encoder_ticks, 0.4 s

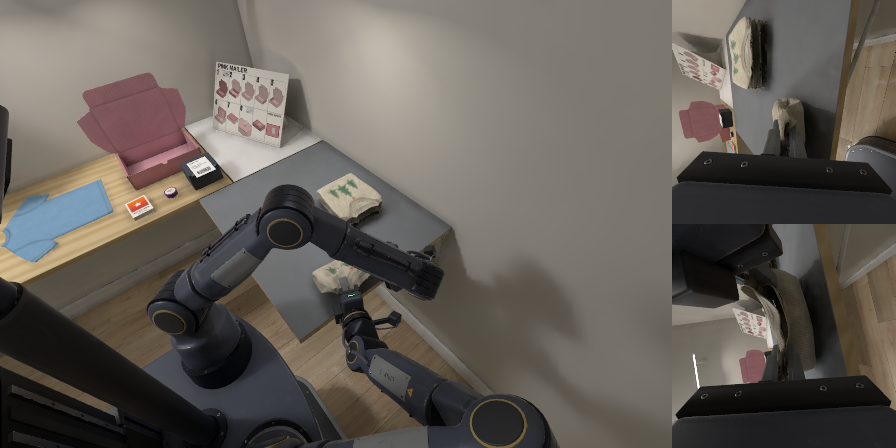R joints 22 53 38 132 142 33 -128, 399 68 873, 40 87 -28, -11 -25 -96, 8. L joints -39 64 -8 73 -53 93 -132, 508 76 878, 11 80 -59, -7 -58 -81, 8. Torso joints 430. Base. Camera 146 -313 1582, 38 58 -73, 79 -61 -7
2297,2655,2485,3555,3668,2420,594,8,1600,2774,1963,2883,1445,3106,548,8,430,0,0,2048

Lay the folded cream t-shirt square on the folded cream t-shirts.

2280,2655,2486,3553,3688,2425,588,5,1603,2763,1961,2893,1442,3103,545,4,430,0,0,2048
